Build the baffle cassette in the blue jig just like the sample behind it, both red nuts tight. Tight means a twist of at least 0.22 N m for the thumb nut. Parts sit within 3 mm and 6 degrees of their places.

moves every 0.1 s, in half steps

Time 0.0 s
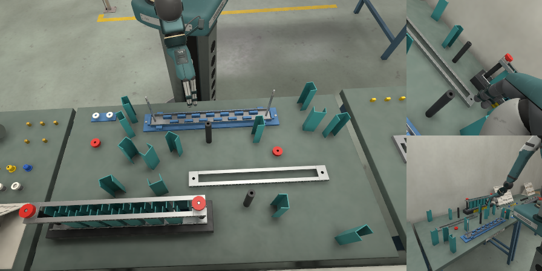C560 R483645373501600500521500402096t515488623i521606624m504606625e464515441

hold
R501490498
R502476496
R500466496
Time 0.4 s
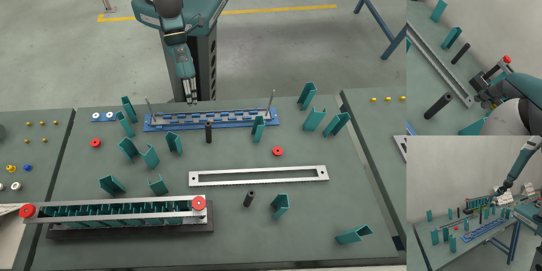C560 R483643373501600500521500402096t515488623i521606624m504606625e464514443

R499466497
R501474498
R501488498
hold
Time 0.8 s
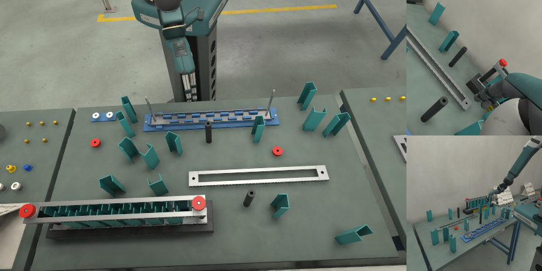C560 R483638372501600500521500402096t515488623i521606624m504606625e463513448

hold
hold
B500500498
B500500493
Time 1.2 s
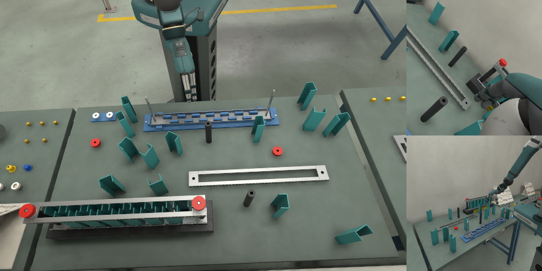C560 R483638372501600500521500402096t515488623i521606624m504606625e462513448

B500500486
B500500478
B500500470
B500500463
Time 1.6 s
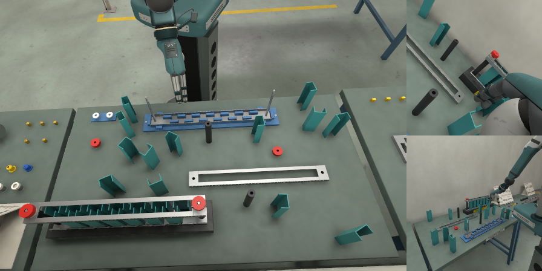C560 R476638371501600500514500401096t515488623i521606624m504606625e461513448

R498500499 B500500456
B500500450
B500500444
B500500439
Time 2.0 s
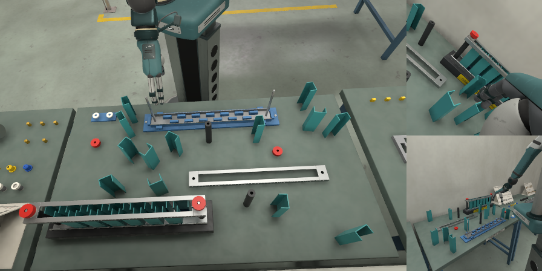C560 R459638370501600500499500400096t515488623i521606624m504606625e456513449

B500500433
B500500428
R497500501 B500500424
B500500421
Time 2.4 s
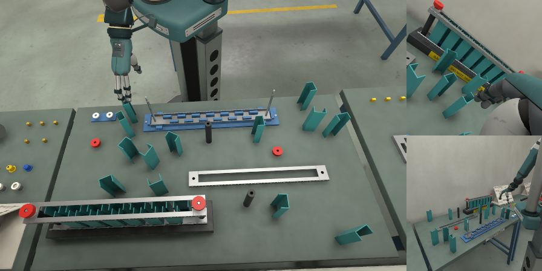C560 R437638374500600500478500402096t515488623i521606624m504606625e450513451

B500500417
B500500414
B500500413
B500500412
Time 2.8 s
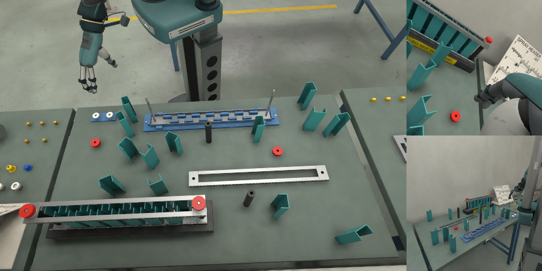C560 R412638384500600500455500411096t515488623i521606624m504606625e444513456

B500500411
B500500410
B500500411
B500500412
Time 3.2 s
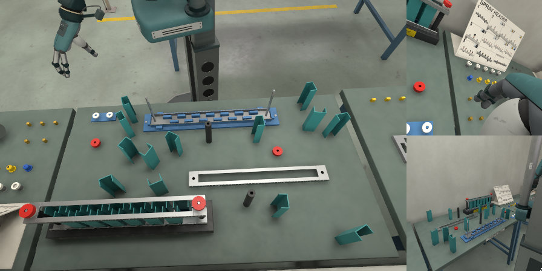C560 R389638400500600500434500425096t515488623i521606624m504606625e438513462

B500500415
B500500417
B500500421
B500500424
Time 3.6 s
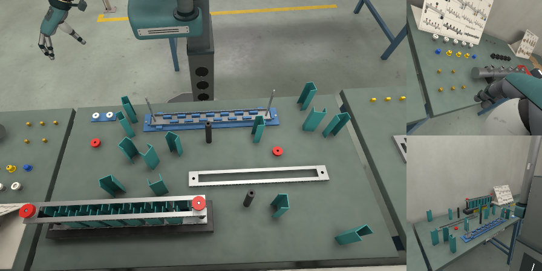C560 R372638420500600500418500442096t515488623i521606624m504606625e435513468

B500500428
B500500433
B500500438
R500500500 B500500444
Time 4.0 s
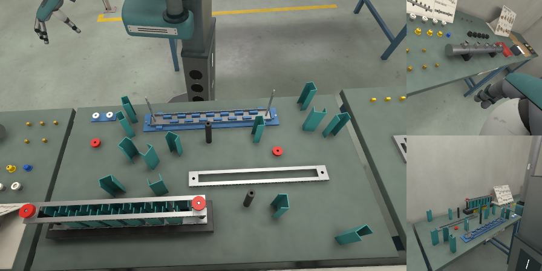C560 R363638439500600500409500459096t515488623i521606624m504606625e433513474

B500500450
B500500457
B500500463
B500500471
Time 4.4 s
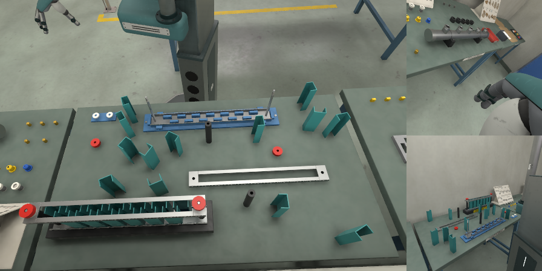C560 R359638451500600499405500470096t515488623i521606624m504606625e432513478

B500500478
R501500498 B500500486
B500500492
B498500501
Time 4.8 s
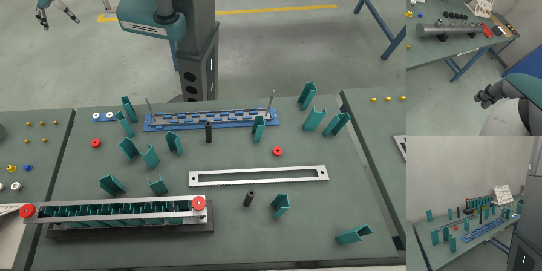C560 R358638455500600499404500474096t515488623i521606624m504606625e432513480

B494500511
B487500523
R503498499 B481499534
R503498497 B475499544
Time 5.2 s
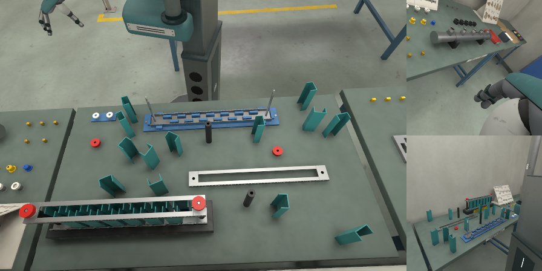C560 R365638445500600499406500467096t515488623i521606624m504606625e437513477

B470499552
B465498559
B462498568
B458497574
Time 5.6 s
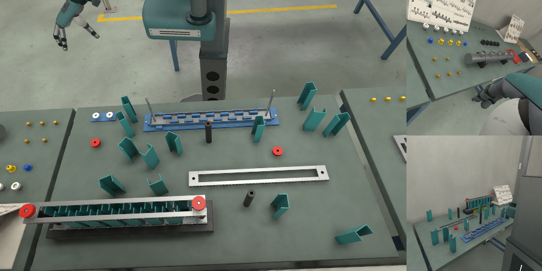C560 R384638427501600499412500453096t515488623i521606624m504606625e451513469

B455497578
B453496581
B451496583
R503498499 B451496584
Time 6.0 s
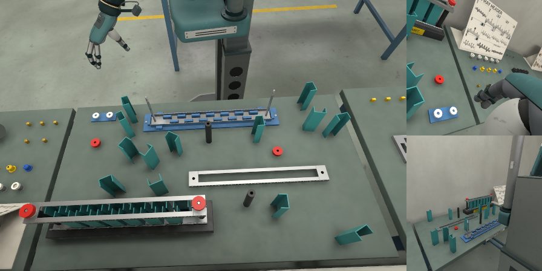C560 R422638404501600500427500431096t515488623i521606624m504606625e473513462

B452496582
R500500500 B453496581
B454497577
B457497572
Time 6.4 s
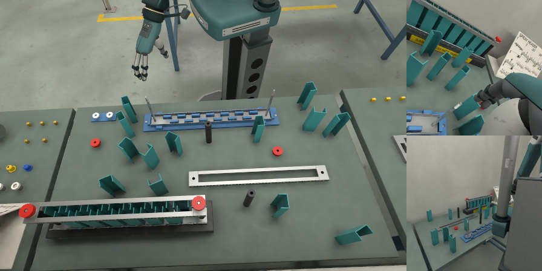C560 R459638392501600500445500417096t515488623i521606624m504606625e496513460

R499500502 B461497567
B466498560
B471498550
B476498541
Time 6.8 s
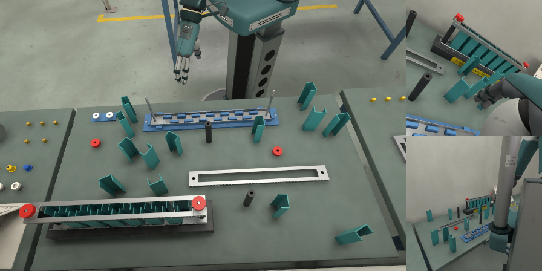C560 R485638389501600500458500409096t515488623i521606624m504606625e513513462

B482499531
R498500499 B488499520
B494499511
R497500501
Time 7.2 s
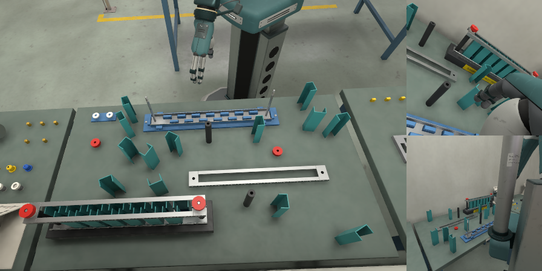C560 R496638389501600500464500407096t515488623i521606624m504606625e520513464

hold
hold
R500500500
hold
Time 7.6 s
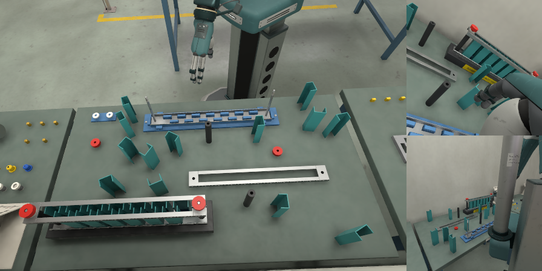C560 R496638389501600500464500407096t515488623i521606624m504606625e520513464

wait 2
B500500500
hold
Ri501500500
Ri502500500m501500500
Rm502500500
Rm502500500
Ri501500500
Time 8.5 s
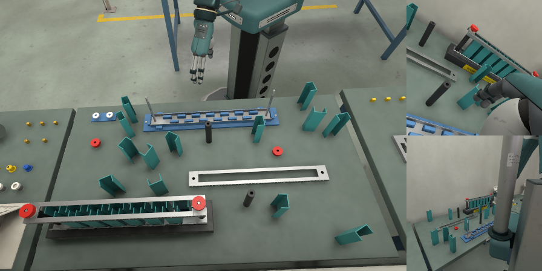C560 R495638389501600500464500407096t515488623i523605624m506606625e520513464

hold
hold
R501512481500498500500t500502501i500497501m500498500
R503524458500494500500t500511501i500485501m500488500
R502536434500492500500t500512501
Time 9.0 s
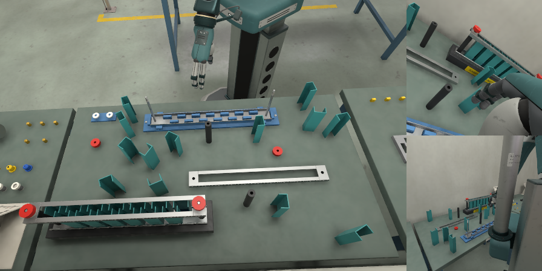C560 R496641383500600500466500406090t515493624i524596626m506599625e518514459

R504542419500492500500t500512501i500489500m500488500
R505546415500492500500t500508501i500490500m500488500
R506548414500492500500t500504499i500489500m500488500
R506548414497492501500t500502498i500489500m500488500
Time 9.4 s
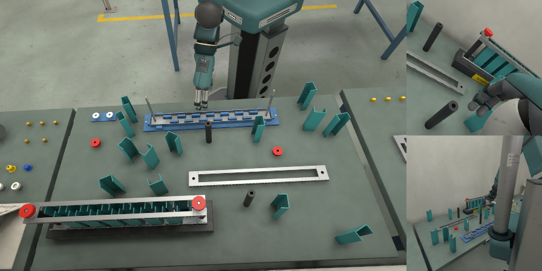C560 R496651366501600501472501404065t515504625i524582626m506585625e514522441

R506546418497492501500t500507499i500489500m500488500
R506536433t500510500i500489500m500488500
R504526450498496499500t500511500i500494500m500495500
R503514473t500511500i500496500m500495500
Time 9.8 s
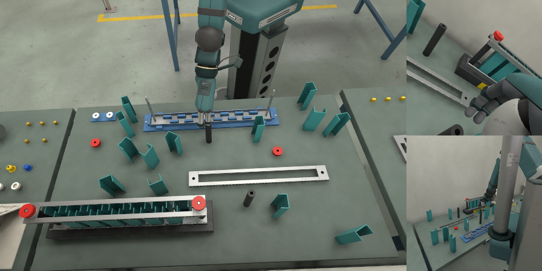C560 R497658353500600501475501403043t515514625i524571626m506573625e512531428

Rt500510500
Rt500502499i500497499m500497499
Rt501510498i500493498m500493498
R500502500500500500500t500503500i500499500m500499500
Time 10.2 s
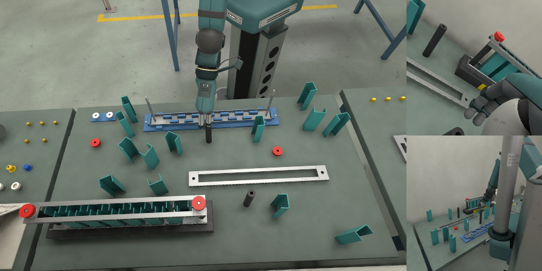C560 R497658353500600500475500403029t516523624i524566624m506568624e512531427

R499516502t500510498i500497499m500496499
R499530502t499499501i500504501m500503501
R499540502
R500542500
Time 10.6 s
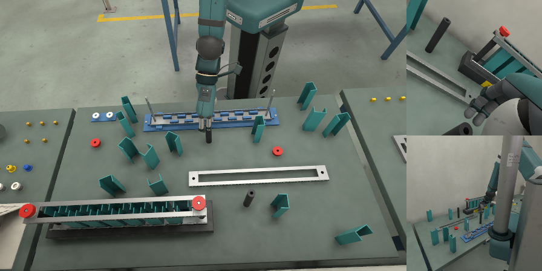C560 R497665353500600500475500403030t515524624i524569625m506570625e512534424

R499542502
R499534502
R500520500
R500508500
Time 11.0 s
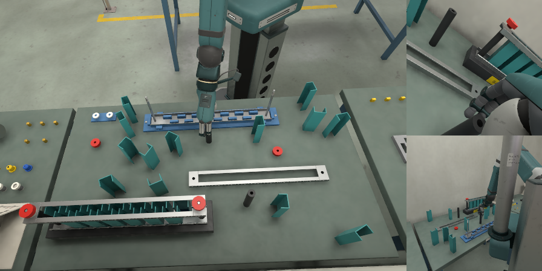C560 R497671353500600500475500403031t515523624i524570625m506570625e510539420

hold
Rt500506500i500495500m500495500
hold
Rt500506500i500495500m500495500
Rt500505500i500494500m500495500
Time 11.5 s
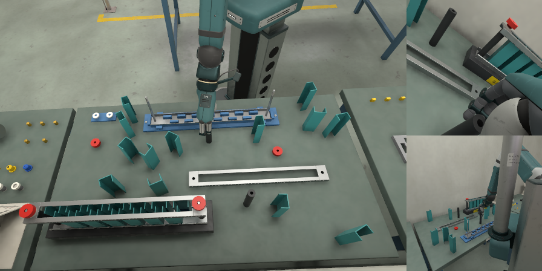C560 R497671353500600500475500403021t515529624i524565626m506565625e510539420

Rt500504500i500495500m500495500
Rt500504500i500494500m500495500
Rt500499500i500499500m500495500
Rt500502499i500498499m500500499
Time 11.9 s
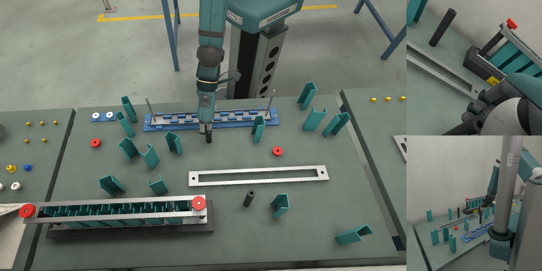C560 R497671353500600500475500403015t515530625i524561626m506560626e510539420

Rt501506498i499497499m500499499
Rm500500499
R500498500
R500486500
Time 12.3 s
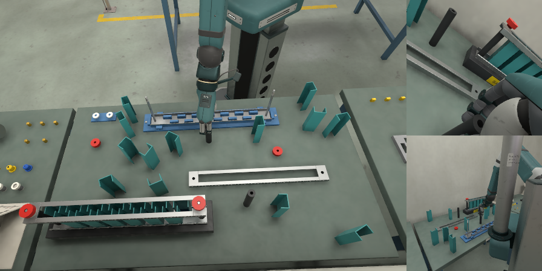C560 R497671353500600500475500403015t515531624i524561626m506561625e510539420

R500472500i500496499
R500456500
R499444502
R499426502
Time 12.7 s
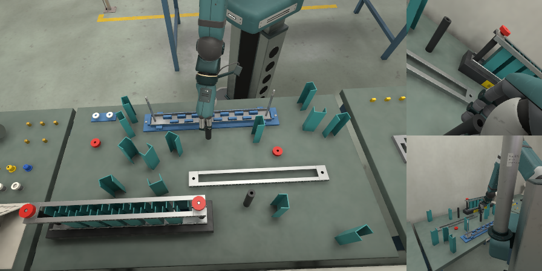C560 R497663353500600500475500403014t515531624i524561626m506561625e512534425

R500412500
R500406500
R500414500
R500430500
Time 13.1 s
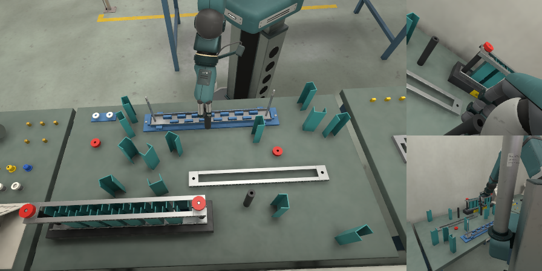C560 R497645353500600500475500403014t515531624i524561626m506561625e515524437

R500448500
R500472500
R500490500
hold
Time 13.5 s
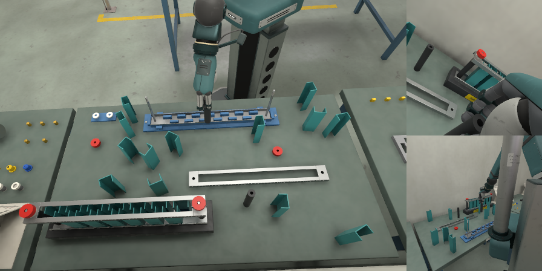C560 R497638353500600500475500403014t515531624i524561626m506561625e516522441

hold
R482496507500504500500
R461492516500510500500
R437486526498516499500
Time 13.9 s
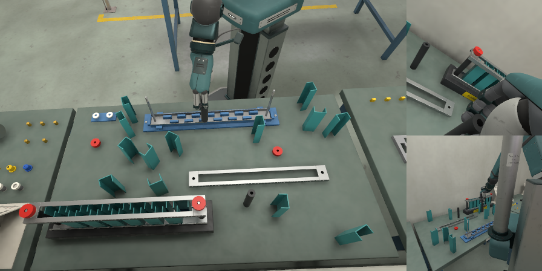C560 R494637354500600500472500404014t515531624i524561626m506561625e515521442

R421482534498520499500
R410478538498522499500
R404480542500524500500
R400478542500524500500
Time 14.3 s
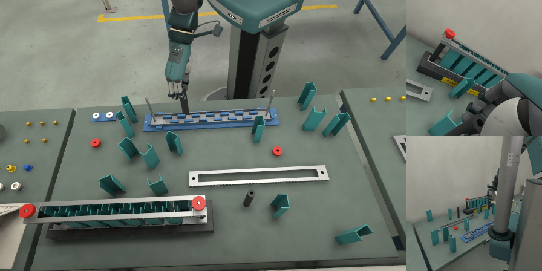C560 R477633361501600499458499409014t515531624i524561626m506561625e511519448

R400478542497524501500
R400478542497524501500
R401478543499524502500
R412480539500520500500
